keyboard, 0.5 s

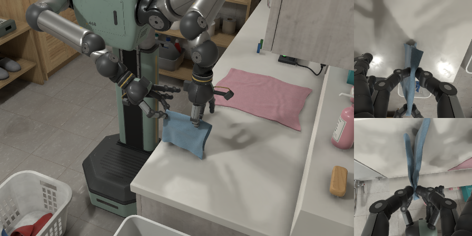R -17 717 930, 77 58 -28, 37 -5 93, 1, tips 0 -7 143, 23 103 129, 0 11 145, -23 103 129. L 88 711 891, -1 100 -2, -37 -3 -93, 0, tips 0 10 145, 23 -78 145, 0 -7 146, -23 -77 145. Camera 1759, 2 62 79, 100 -3 0

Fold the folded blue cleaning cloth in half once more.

R> d5 r15 s6 x1 L> d6 r16 s6
